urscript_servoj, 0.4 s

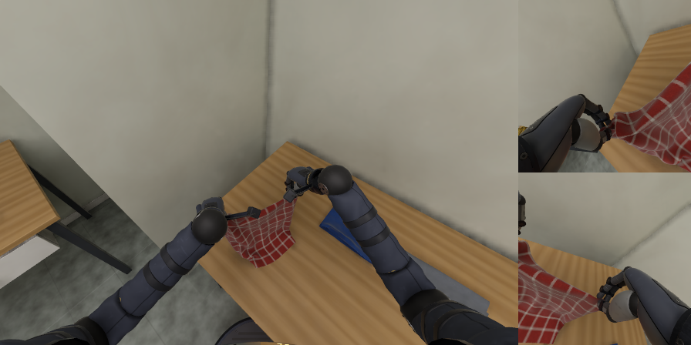R joints 18 21 -28 112 21 -78 12, 514 -111 245, 4 2 -100, 91 40 4, 0, tips 16 43 123, 23 55 125, 6 54 124, -10 43 56, -22 42 51. L joints 9 20 -42 121 -13 -94 58, 438 120 205, 3 1 -100, -96 -28 -3, 0, tips 14 -40 123, 23 -55 125, 7 -54 124, -11 -43 56, -22 -42 51. Torso joints 903. Base. Head 0 50. Camera 127 0 810, 64 0 -77, 0 -100 0
servoj([0.3187, 0.3663, -0.4913, 1.9620, 0.3685, -1.3628, 0.2178]) # right
rq_move(255) # right
set_thumb([0.016, 0.043, 0.123]) # right
set_index([0.023, 0.055, 0.125]) # right
set_middle([0.006, 0.054, 0.124]) # right
set_ring([-0.010, 0.043, 0.056]) # right
set_little([-0.022, 0.042, 0.051]) # right
servoj([0.1580, 0.3486, -0.7295, 2.1068, -0.2215, -1.6365, 1.0142]) # left
rq_move(255) # left
set_thumb([0.014, -0.040, 0.123]) # left
set_index([0.023, -0.055, 0.125]) # left
set_middle([0.007, -0.054, 0.124]) # left
set_ring([-0.011, -0.043, 0.056]) # left
set_little([-0.022, -0.042, 0.051]) # left
set_torso([0.903])
set_base([0.000, 0.000, 0.0000])
set_head([0.0004, 0.8724])

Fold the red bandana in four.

servoj([0.2331, 0.3617, -0.4664, 2.1474, 0.2072, -1.4960, 0.3919]) # right
set_thumb([0.017, 0.050, 0.120]) # right
set_index([0.023, 0.051, 0.123]) # right
set_middle([0.006, 0.051, 0.122]) # right
set_ring([-0.011, 0.043, 0.056]) # right
set_little([-0.021, 0.041, 0.051]) # right
servoj([0.2266, 0.3993, -0.7027, 2.2113, -0.0991, -1.6706, 0.9045]) # left
set_thumb([0.016, -0.048, 0.120]) # left
set_index([0.022, -0.049, 0.123]) # left
set_middle([0.006, -0.050, 0.122]) # left
set_ring([-0.011, -0.043, 0.055]) # left
set_base([0.000, 0.000, 0.0002])
set_head([0.0004, 0.8752])
